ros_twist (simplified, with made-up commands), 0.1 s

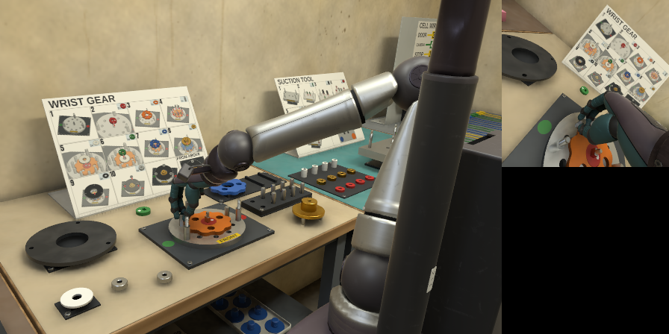R 488 103 898, 15 3 -99, 99 6 15, 1, tips 15 40 124, 24 58 125, 6 52 124, -10 43 56, -22 42 51. Base. Camera -242 604 1338, 68 -65 -34, -68 -73 5

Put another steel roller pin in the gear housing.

twist: {linear: {x: 0.000, y: 0.000, z: 0.000}, angular: {x: 0.00, y: 0.00, z: 0.00}}
gripper: {position: 0.000}
thumb: {thumb_x: -0.010, thumb_y: -0.045, thumb_z: 0.010}
index: {index_x: 0.010, index_y: 0.041, index_z: 0.010}
middle: {middle_x: 0.000, middle_y: 0.000, middle_z: 0.000}
ring: {ring_x: 0.000, ring_y: 0.000, ring_z: 0.000}
little: {little_x: 0.000, little_y: 0.000, little_z: 0.000}
cmd_vel: {linear: {x: 0.000, y: 0.000}, angular: {z: 0.00}}
